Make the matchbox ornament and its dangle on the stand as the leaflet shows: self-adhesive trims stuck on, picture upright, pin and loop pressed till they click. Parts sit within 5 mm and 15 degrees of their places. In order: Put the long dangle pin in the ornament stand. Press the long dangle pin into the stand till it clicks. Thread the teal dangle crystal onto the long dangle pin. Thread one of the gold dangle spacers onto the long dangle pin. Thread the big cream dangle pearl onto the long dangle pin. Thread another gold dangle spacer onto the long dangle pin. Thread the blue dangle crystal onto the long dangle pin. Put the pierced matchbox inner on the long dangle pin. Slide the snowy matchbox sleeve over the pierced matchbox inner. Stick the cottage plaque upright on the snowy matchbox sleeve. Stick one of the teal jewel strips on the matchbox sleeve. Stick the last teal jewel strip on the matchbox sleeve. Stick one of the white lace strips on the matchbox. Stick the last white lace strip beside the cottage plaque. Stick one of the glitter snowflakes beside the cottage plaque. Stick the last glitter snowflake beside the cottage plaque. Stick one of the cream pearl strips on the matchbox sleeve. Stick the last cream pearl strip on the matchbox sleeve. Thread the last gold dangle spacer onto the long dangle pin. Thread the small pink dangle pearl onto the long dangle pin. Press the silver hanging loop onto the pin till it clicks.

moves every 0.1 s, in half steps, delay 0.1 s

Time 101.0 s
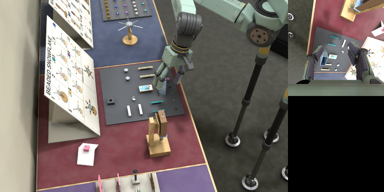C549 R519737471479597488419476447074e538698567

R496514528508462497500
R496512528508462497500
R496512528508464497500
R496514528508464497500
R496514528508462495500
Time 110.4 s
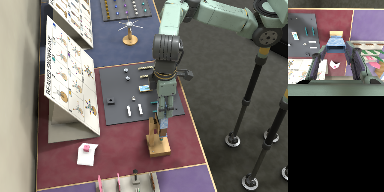C549 R513723428500600500518500402054e532686513

R500546500
R500532500
R500518500e499500504
R500510500
hold
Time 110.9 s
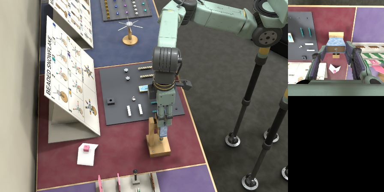C549 R513731428500600500518500402054e531688515

hold
hold
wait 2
R500500500500502500512
hold
R500500500500500500500
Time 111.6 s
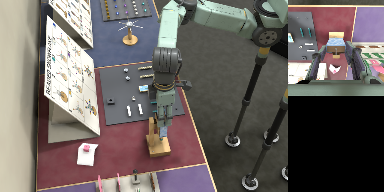C549 R513731428500600500517500401058e531688515

hold
hold
hold
R500494500
R500482500
R500466500
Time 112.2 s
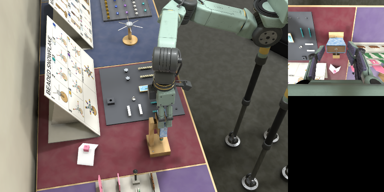C549 R513731428500600500517500401066e531688515

R500448500
R501446498
R502460501
R500478500
hold
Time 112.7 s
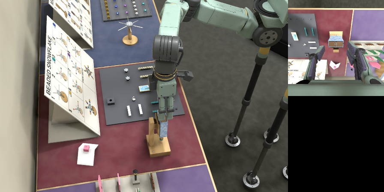C549 R513720428500600500517500401066e533683513

hold
hold
B496498500
B485494500
B470488500
